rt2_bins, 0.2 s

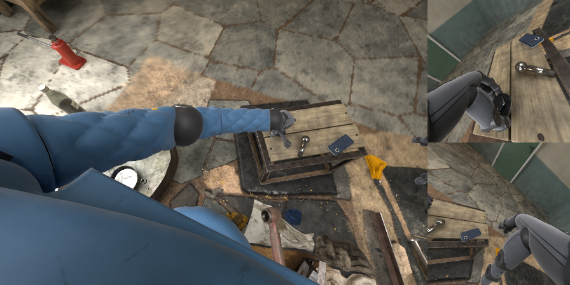R 631 -427 521, 0 0 -100, 100 0 0, 96, tips 17 -13 122, 29 106 123, 6 107 125, -13 40 67. L 697 -101 294, 3 -2 -100, -88 47 -4, 48, tips 16 -9 124, 26 -75 125, 6 -74 125, -13 -41 60. Camera 295 21 964, 32 15 -93, 42 -91 0

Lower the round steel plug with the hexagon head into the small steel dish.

0 128 128 128 128 128 128 0 128 128 128 128 128 128 128 128 128 128 128 128 128 128 145 128 128 128 166 128 128 128 128 128 128 128 128 128 128 127 126
